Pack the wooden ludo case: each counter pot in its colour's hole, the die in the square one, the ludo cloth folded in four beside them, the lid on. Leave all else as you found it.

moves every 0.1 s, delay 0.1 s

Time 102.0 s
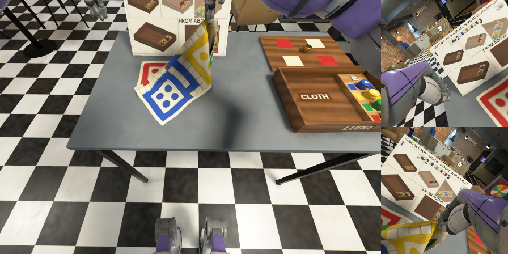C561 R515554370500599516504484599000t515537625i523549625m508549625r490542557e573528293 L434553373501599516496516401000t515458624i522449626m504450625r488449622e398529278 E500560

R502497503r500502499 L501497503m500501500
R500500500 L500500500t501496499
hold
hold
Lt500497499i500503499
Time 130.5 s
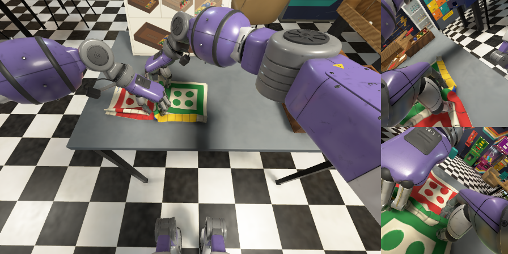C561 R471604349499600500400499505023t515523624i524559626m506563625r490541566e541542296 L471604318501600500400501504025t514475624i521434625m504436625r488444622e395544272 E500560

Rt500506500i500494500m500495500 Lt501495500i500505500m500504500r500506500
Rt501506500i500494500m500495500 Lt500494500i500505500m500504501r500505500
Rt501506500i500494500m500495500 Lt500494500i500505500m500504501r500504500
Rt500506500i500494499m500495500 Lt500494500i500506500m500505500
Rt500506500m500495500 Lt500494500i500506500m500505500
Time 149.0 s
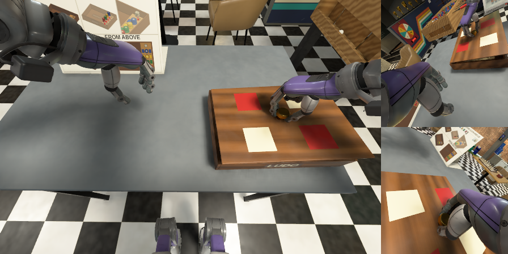C561 R563585301502600492434508575018t515530624i524563625m506561625r490542556e624527230 L469566303500600500424500435040t515481624i521426625m504426626r487425622e382529258 E500560

R495501504
R495500505
R496499505
R498501502501500501500
R499504500503500502500
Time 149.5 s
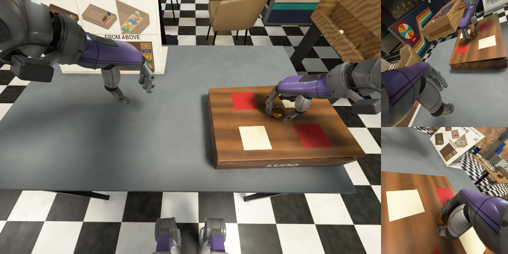C561 R561587303502600492434508575018t515529624i524563625m506561625r490542556e624527233 L469566303500600500424500435040t515481624i521426625m504426626r487425622e382529258 E500560

R500506499503500502500
R500504499503500502500
R500503499502500502500
R501502499
R501502499
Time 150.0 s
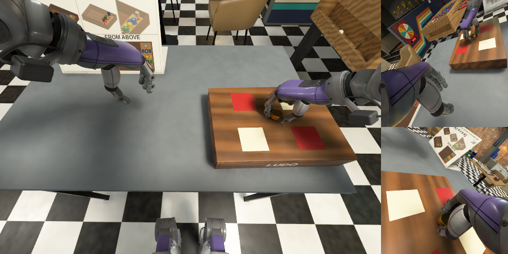C561 R561590302499600496434502575018t515529624i524563625m506561624r490542556e624527231 L469566303500600500424500435040t515481624i521426625m504426626r487425622e382529258 E500560

R501502499
R501502499500500500500
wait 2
Rt501507499i499496499m500498499
Rt500499500i500499500m500499500
Ri500501500m500501500
Rt500498500i500502500m500502500
Rt500498500i500503500m500503500
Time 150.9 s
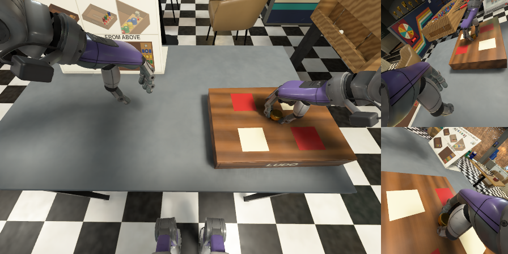C561 R561590302498600497434501575021t515528624i524565625m506562624r490542556e625528230 L469566303500600500424500435040t515481624i521426625m504426626r487425622e382529258 E500560

Rt500497500i500503500m500503500
Rt500490500i500510500m500513500r500499504
R500500499t500482500i500518500m500521500r500499505
R500492499t500477500i500523500m500526500r500499505
R500481500t500488500i499517500m500521500r500499505
R501473499t500498500i499504500m500505500r500499505
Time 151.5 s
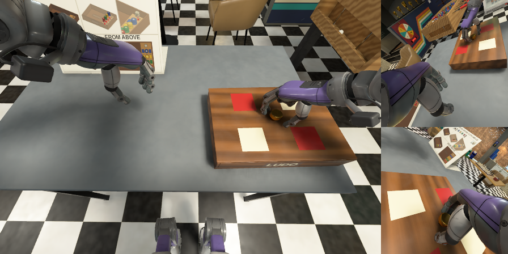C561 R561589302499600497434501575057t515511624i524583625m506583624r490541561e625527229 L469566303500600500424500435040t515481624i521426625m504426626r487425622e382529258 E500560

R502469496i500496501m500495501
R505466491m500492501
R508463486t500502500
R510462482i500499500
R511463481
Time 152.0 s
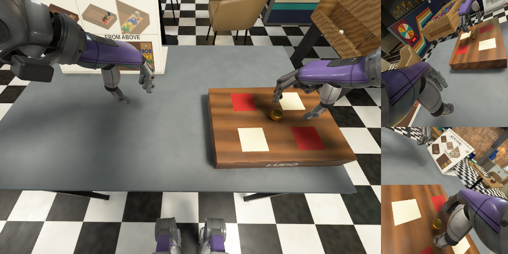C561 R563572299499600497434501575061t515509624i524585626m506585625r490540566e625526224 L469566303500600500424500435040t515481624i521426625m504426626r487425622e382529258 E500560

R510470484
R507479488
R503489494
hold
hold
